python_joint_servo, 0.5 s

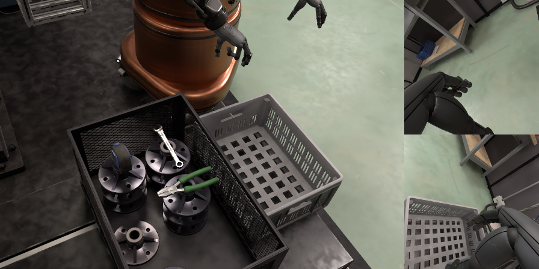R joints 35 65 -34 131 -43 -68 -6, 248 -358 587, -1 0 -100, 100 -4 -1, 63, tips 13 1 105, 20 75 105, 5 78 105, -9 34 55. L joints -39 88 -13 103 43 -38 -7, 424 -62 562, 0 0 -100, -100 0 0, 81, tips 13 10 103, 18 -89 104, 3 -89 105, -11 -90 102. Torso joints 5. Camera 379 -1240 1311, -13 62 -77, 96 29 7
right.servo_j([0.608, 1.131, -0.601, 2.279, -0.745, -1.194, -0.108])
right.gripper.move(0.063)
right.move_thumb(0.013, 0.001, 0.105)
right.move_index(0.020, 0.075, 0.105)
right.move_middle(0.005, 0.078, 0.105)
right.move_ring(-0.009, 0.034, 0.055)
left.servo_j([-0.687, 1.533, -0.227, 1.795, 0.749, -0.661, -0.115])
left.gripper.move(0.081)
left.move_thumb(0.013, 0.010, 0.103)
left.move_index(0.018, -0.089, 0.104)
left.move_middle(0.003, -0.089, 0.105)
left.move_ring(-0.011, -0.090, 0.102)
torso.move(0.005)

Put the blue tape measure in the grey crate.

right.servo_j([0.792, 1.114, -0.597, 2.230, -0.662, -1.205, 0.048])
right.gripper.move(0.047)
right.move_thumb(0.012, 0.005, 0.105)
right.move_index(0.020, 0.074, 0.105)
right.move_middle(0.005, 0.073, 0.106)
